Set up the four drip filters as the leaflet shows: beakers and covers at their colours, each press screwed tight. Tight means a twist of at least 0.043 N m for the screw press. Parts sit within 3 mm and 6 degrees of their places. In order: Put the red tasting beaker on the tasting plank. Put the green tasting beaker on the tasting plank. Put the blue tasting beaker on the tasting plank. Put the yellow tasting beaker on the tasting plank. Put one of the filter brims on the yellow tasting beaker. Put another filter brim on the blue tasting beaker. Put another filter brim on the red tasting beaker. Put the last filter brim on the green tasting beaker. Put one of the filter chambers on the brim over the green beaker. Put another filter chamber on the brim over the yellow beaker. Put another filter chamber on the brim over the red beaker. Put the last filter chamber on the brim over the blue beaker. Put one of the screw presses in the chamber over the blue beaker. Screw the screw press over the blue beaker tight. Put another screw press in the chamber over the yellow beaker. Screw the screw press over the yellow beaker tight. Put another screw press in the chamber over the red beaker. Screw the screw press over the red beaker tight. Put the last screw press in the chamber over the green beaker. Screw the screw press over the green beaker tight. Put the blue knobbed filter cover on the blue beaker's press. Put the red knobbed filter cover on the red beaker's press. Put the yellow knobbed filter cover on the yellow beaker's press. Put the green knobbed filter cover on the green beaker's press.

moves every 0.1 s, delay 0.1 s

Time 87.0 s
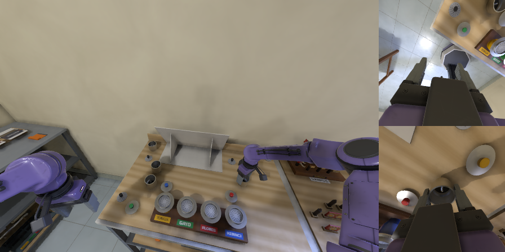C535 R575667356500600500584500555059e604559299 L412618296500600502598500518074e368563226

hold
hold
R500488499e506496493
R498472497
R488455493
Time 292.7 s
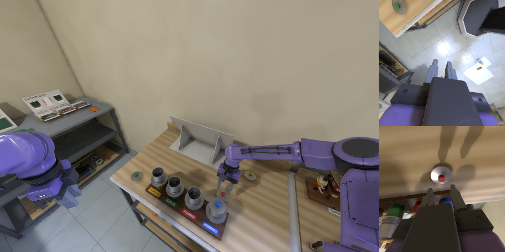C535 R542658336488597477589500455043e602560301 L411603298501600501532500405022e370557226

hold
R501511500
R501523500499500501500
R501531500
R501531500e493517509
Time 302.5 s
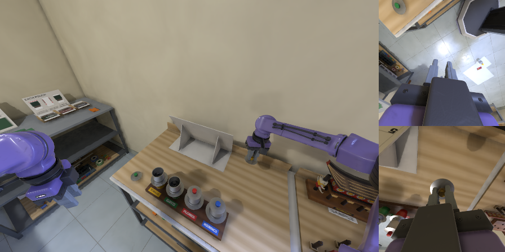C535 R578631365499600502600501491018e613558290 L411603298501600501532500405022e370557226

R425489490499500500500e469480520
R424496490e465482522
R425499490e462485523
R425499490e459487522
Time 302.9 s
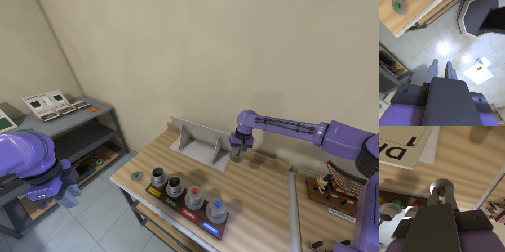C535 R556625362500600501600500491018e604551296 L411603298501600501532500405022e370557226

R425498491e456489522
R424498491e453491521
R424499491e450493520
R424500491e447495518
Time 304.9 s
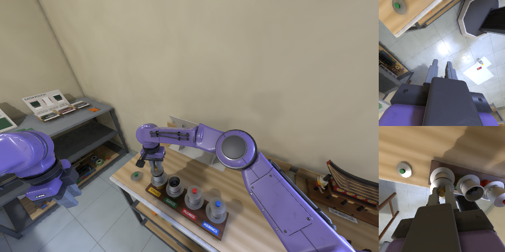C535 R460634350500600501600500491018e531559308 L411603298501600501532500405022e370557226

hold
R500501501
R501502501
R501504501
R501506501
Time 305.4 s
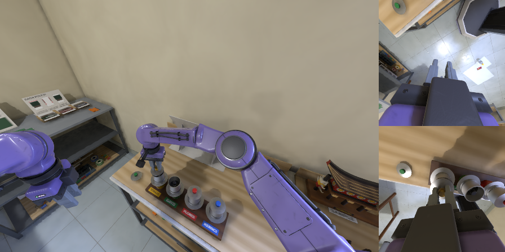C535 R460634350500600501600500491018e531560308 L411603298501600501532500405022e370557226

R501507500
R501507500
R501507499
R500506499
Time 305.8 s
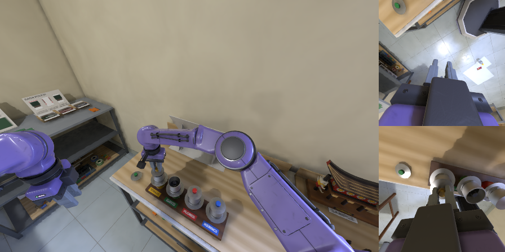C535 R460636350500600501600500491018e531560308 L411603298501600501532500405022e370557226

R500504499
hold
hold
R500501499
hold
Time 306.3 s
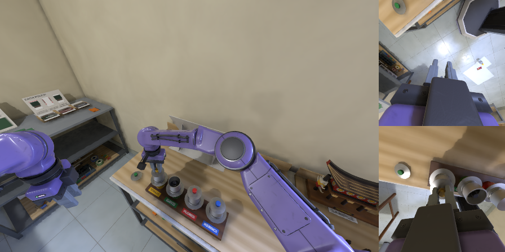C535 R460637350500600501600501491018e530561308 L411603298501600501532500405022e370557226

hold
R500501499500500500514 L502506513500497500521
L505513527500493500500
L507521545500489500500
R500498500 L509526556500486500500
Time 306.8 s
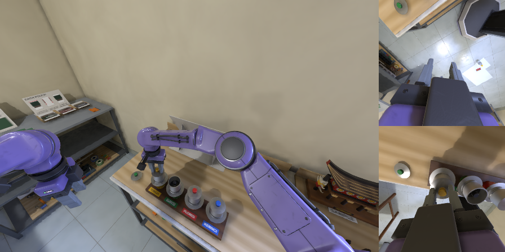C535 R460638350500600501600501491032e531561308 L412605303501600500536500407043e371555229

R500486500 L510529563500485500500
R502472499 L511530565501484500500e526489560
R514458495500498500500 L511531566501484500500
R528453490500496500500e536464501 L510532566502484500500
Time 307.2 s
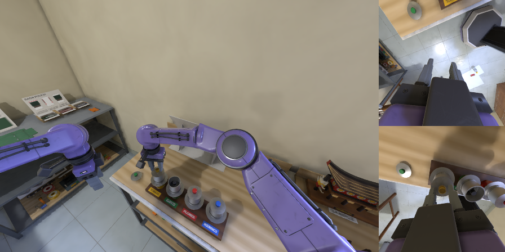C535 R460633349499600501600501491032e531559307 L415614321501600499551499414043e378547246

R545460485499495500500e553461501 L510534566502484500500
R557470480499494500500e563464500 L511537565502483500500
R565482478499494499500e567469497 L512541563502483500500
R568490477499494499500e569475494 L511546560502483500500
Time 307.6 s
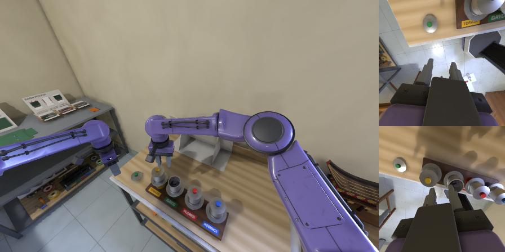C535 R474621345499600501600501496032e545547308 L418625342501600499566499424043e389549265

R569495478499494499500e569481491 L508552553502484500500
R570498478499494499500e569487488 L506557545502484500500
R570499477499493499500e568492484 L505558534502485500500
R570500477499493499500e568497481 L504556524501486500500
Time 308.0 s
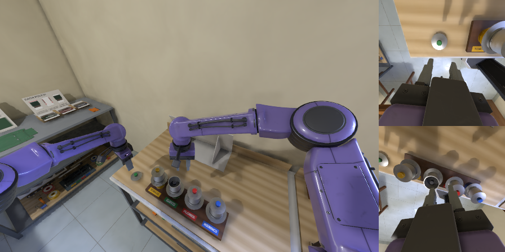C535 R495619338499600501600501503032e567540305 L420642358501600500578499437043e401560281

R570500476499494499500e567500476 L503545515501489500500
R570499475499494499500e567505472 L501534508501492500500
R570499475499494499500e567511468 L500520504502495500500
R569500476499494499500
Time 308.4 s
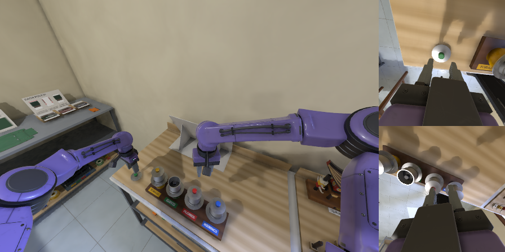C535 R517619331499600501599501510032e589539298 L421656363501600500585499447043e409571287

R564501478499494499500 L500503501501499500500
R557502480499495499500 L500500500
R544502483499496499500
R531502487499497499500
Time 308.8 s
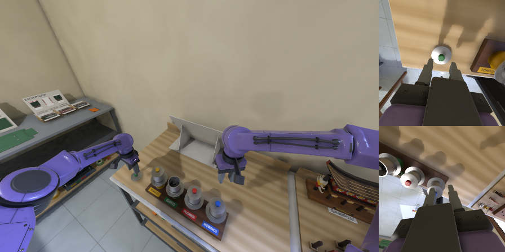C535 R537619324499600501599501516032e609545287 L421658363501600501585500448043e409573288

R518502492499498499500
R509501496
hold
hold
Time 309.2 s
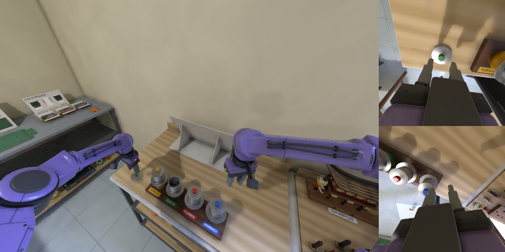C535 R544619322500600500598500518032e616550281 L421658363501600501585500448043e409573288

hold
L500511501
L500523502
L500531502
L501531501
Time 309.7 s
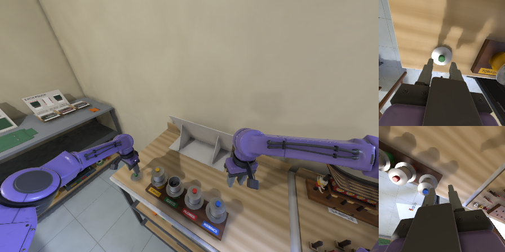C535 R544619322500600500598500518032e616549281 L421660364501600501586500448043e410574288

L500523500
R500500500 L500514500501500501465
L500506500501499501500
hold
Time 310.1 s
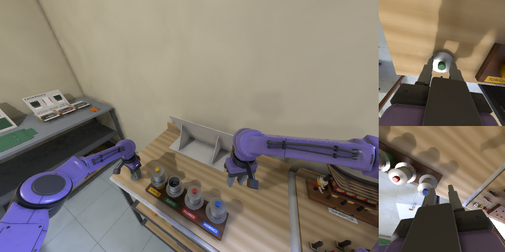C535 R544619321500600500598500518032e616549281 L421668364501600501585500448031e412580289

L500502500500498500500
L500502500
hold
hold
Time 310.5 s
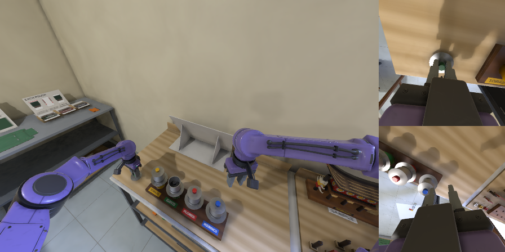C535 R544619322500600500598500518032e616549281 L421669364500600501586500449018e412580289

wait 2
L500487499
L501471499
L502450498e487466493
L506436496e487460490
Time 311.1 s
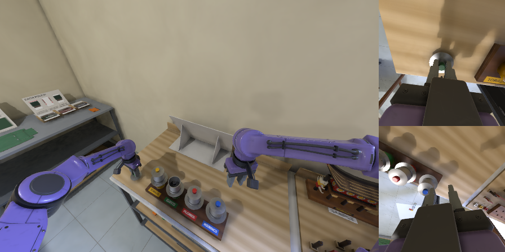C535 R544619322500600500598500518032e616549281 L421666364500600501586500450018e411577289

L510428493e487458488
L515426491
L523431488
L532438485
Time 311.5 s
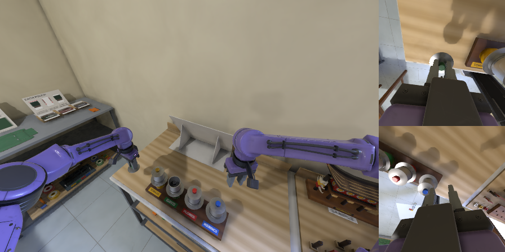C535 R544619322500600500598500518032e616549281 L424645362500600502587501450018e407564285

L544449479
L553460475
L561475471e512473494
L565487470e515479497
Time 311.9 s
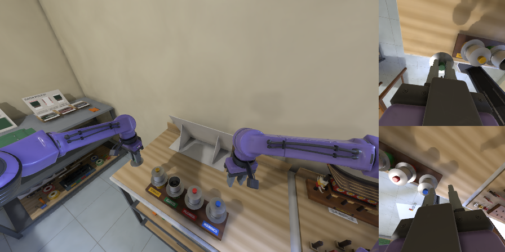C535 R544619322500600500598500518032e616549281 L436627357500600502586501450018e408551282

L568495469e519483500
L568498469e524484502
L569501468e528486503
L568506468e531489504
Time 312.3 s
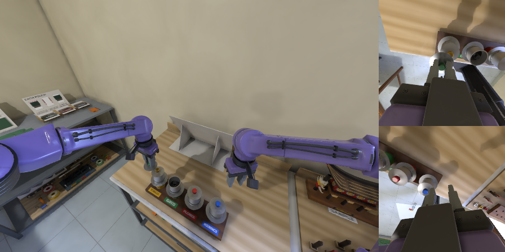C535 R544619322500600500598500518032e616549281 L457624347500600501587501450018e414545281

L563513471e531495506
L554520475
L537523483
L522522489
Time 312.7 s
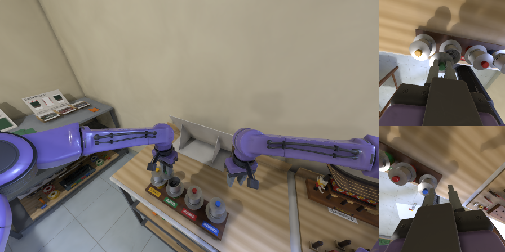C535 R544619322500600500598500518032e616549281 L477627338500600501586501450018e424542283

L510515494
L503508497
hold
hold
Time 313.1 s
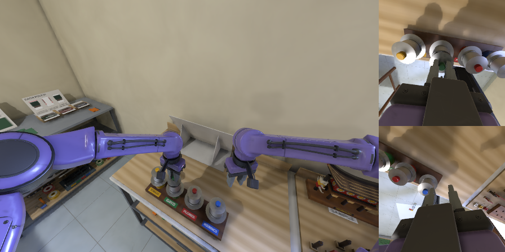C535 R544619322500600500598500518032e616549281 L483633335500600501587500450018e428544285

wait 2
L500501501
L500504502
L500506502
L499507501
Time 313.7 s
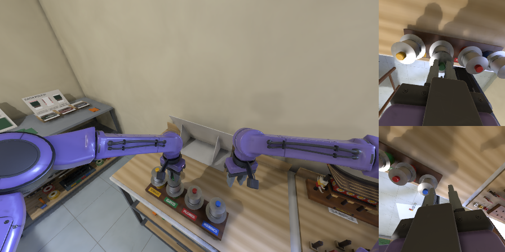C535 R544619322500600500598500518032e616549281 L483633335500600501586500450018e428544285

L500508500
L500508499
L502508499
L502506500
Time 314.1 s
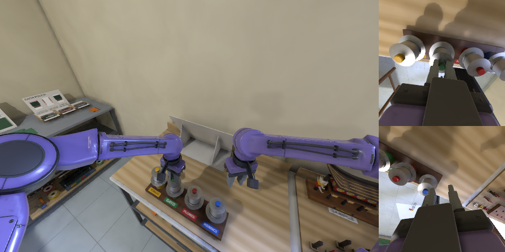C535 R544619322500600500598500518032e616549281 L483636336500600501586500450018e428545286

hold
L500502500
hold
hold
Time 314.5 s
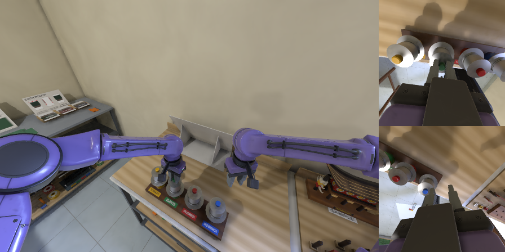C535 R544619322500600500598500518032e616549281 L483637336500600501586500450018e429546286

L500500501
hold
hold
hold
L500500500500500500515
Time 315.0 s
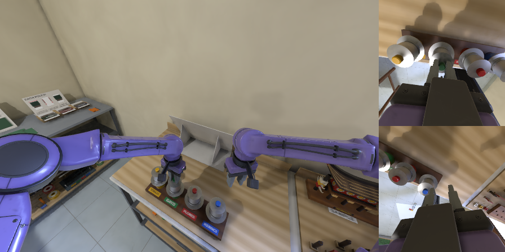C535 R544619322500600500598500518032e616549281 L483637336500600501586500450018e429546286

L500500500500500500514
hold
hold
L500498499
L500488499
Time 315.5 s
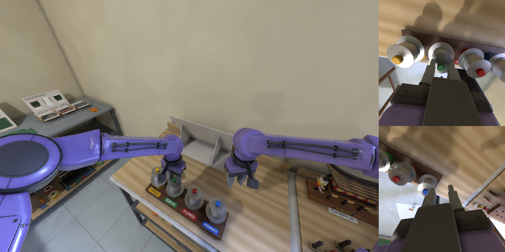C535 R544619322500600500598500518032e616549281 L483637336500600501586500450032e429546286

L499474498
L494457496
L487445491e482473479
L475443484e470471473
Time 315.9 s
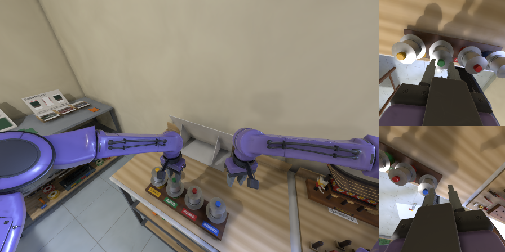C535 R544619322500600500598500518032e616549281 L483630335500600501586500450032e428542284

L463448478500500500538
L451458474
L443467471
L439476469e448489457
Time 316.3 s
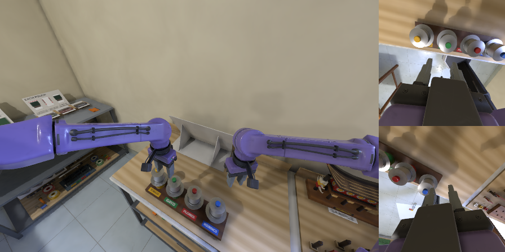C535 R544619322500600500598500518032e616549281 L473613330501600502587500450062e417533274

L438481468e447496456
L438486467
L439488467
L442490469
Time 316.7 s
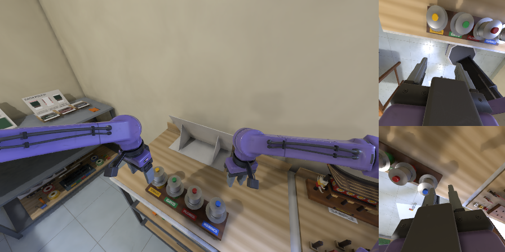C535 R544619322500600500598500518032e616549281 L454606320501600502587500450070e401530260

L448491472e462512458
L459493478e471512467
L471495485
L483498492
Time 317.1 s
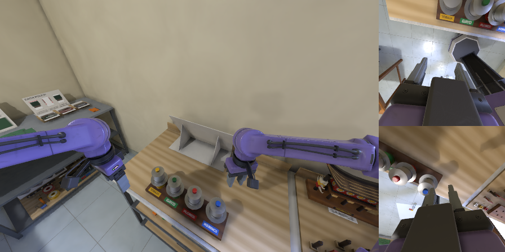C535 R544619322500600500598500518032e616549281 L437603311501600502586500450070e388533246

hold
L497500499
hold
hold
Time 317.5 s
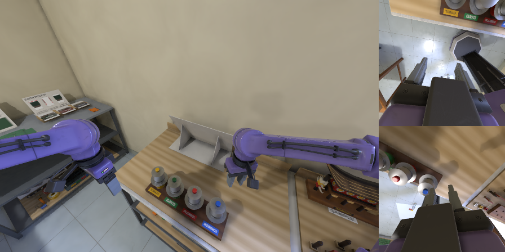C535 R544619322500600500598500518032e616549281 L433603309501600501586500450070e385535243

hold
hold
hold
hold
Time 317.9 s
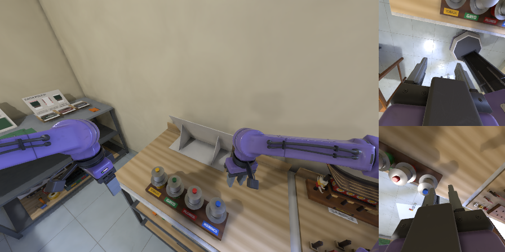C535 R544619322500600500598500518032e616549281 L433603309500600501586500450070e385534243

hold
hold
hold
hold
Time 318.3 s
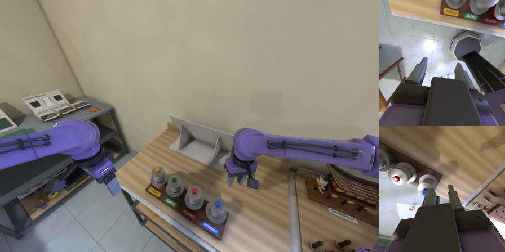C535 R544619322500600500598500518032e616549281 L433603309500600501586500450070e385534243

done
